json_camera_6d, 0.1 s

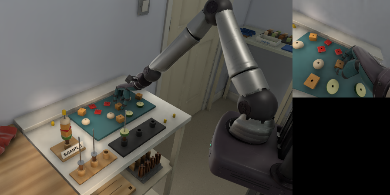R -127 34 1163, -30 90 32, -72 -43 55, 17, tips 15 24 124, 16 69 125, 6 43 74, -10 40 66, -22 39 60. Camera 710, 9 -83 -55
{"arm": {"position": [-0.127, 0.034, 1.163], "rotation": [-0.631, 0.068, -0.773, -0.716, -0.434, 0.547], "gripper": 0.017, "thumb": [0.015, 0.024, 0.124], "index": [0.016, 0.069, 0.125], "middle": [0.006, 0.043, 0.074], "ring": [-0.010, 0.040, 0.066], "little": [-0.022, 0.039, 0.060]}}

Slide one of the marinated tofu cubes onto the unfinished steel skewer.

{"arm": {"position": [-0.127, 0.037, 1.165], "rotation": [-0.631, 0.068, -0.772, -0.716, -0.434, 0.547], "gripper": 0.012, "thumb": [0.014, 0.027, 0.124], "index": [0.015, 0.064, 0.125], "middle": [0.006, 0.044, 0.074], "ring": [-0.010, 0.040, 0.066], "little": [-0.021, 0.039, 0.060]}}
